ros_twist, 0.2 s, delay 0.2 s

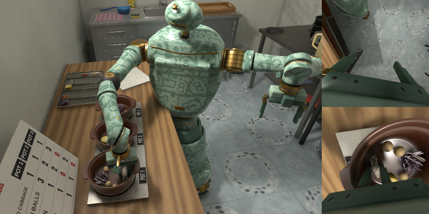R 650 -119 38, 0 0 -100, 48 -88 0, 24. L 400 421 253, 0 0 -100, 0 100 0, 110. Base. Camera 1152 184 794, -77 -23 -60, -28 96 -1

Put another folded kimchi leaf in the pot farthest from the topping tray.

right_twist: {linear: {x: 0.000, y: -0.001, z: 0.037}, angular: {x: 0.00, y: 0.00, z: 0.00}}
right_gripper: {position: 0.030}
left_twist: {linear: {x: 0.000, y: 0.000, z: 0.000}, angular: {x: 0.00, y: 0.00, z: 0.00}}
left_gripper: {position: 0.110}
cmd_vel: {linear: {x: 0.000, y: 0.000}, angular: {z: 0.00}}
